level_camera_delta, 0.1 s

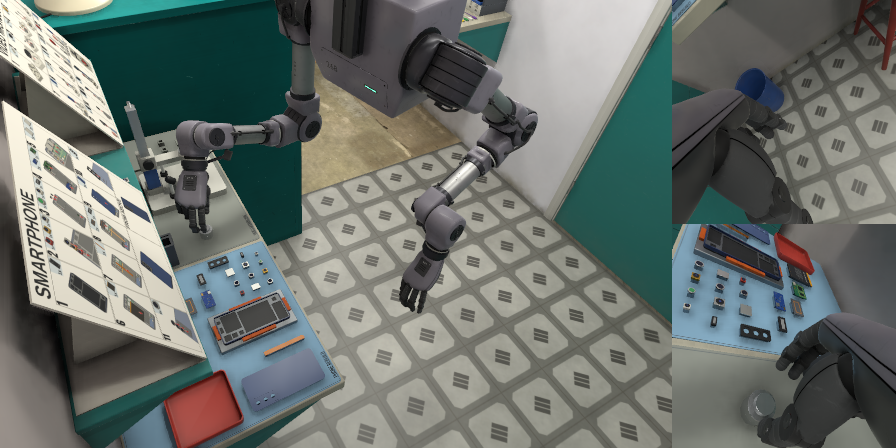R -307 939 871, 0 100 0, -2 0 -100, 52, tips 15 14 124, 24 80 126, 5 80 125, -11 40 66, -27 38 60. L 276 1032 741, 31 94 16, 73 -34 60, 96, tips 15 12 123, 26 -105 124, 5 -106 125, -16 -106 122, -40 -102 103. Base. Camera 1857, 4 73 68, 100 -5 0

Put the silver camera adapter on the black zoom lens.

R500502500500500500500t500501500i500499500m500500500r500500499l500500499 L500500500
